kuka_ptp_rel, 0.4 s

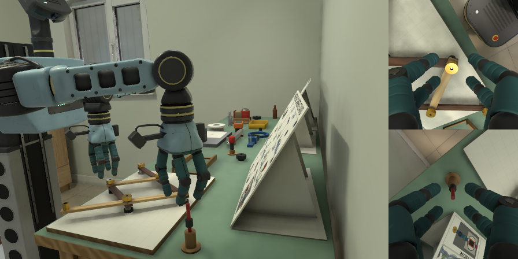R joints 86 39 -80 50 -97 94 55, 606 -367 110, 0 0 -100, -70 71 0, 31, tips 19 -24 130, 19 23 131, -19 23 130, -19 -23 131. L joints 87 -13 -93 84 -93 87 -127, 323 -162 72, -1 -1 -100, -72 69 0, 37, tips 18 27 131, 19 -27 131, -19 -27 131, -19 27 131. Torso joints 629. Base. Camera 743 -838 326, -22 96 -20, 98 21 -5

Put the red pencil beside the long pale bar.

R: PTP_REL {A1 -0.25, A2 -3.30, A3 -0.23, A4 -4.23, A5 -0.34, A6 -1.26, A7 -1.41}
R: GRIP(33.8)
L: PTP_REL {A1 2.35, A2 9.59, A3 2.67, A4 10.66, A5 1.93, A6 2.26, A7 8.94}
L: GRIP(39.2)
L: SET_thumb({thumb_x 0.0, thumb_y 1.4, thumb_z 0.0})
L: SET_index({index_x 0.0, index_y -1.1, index_z 0.0})
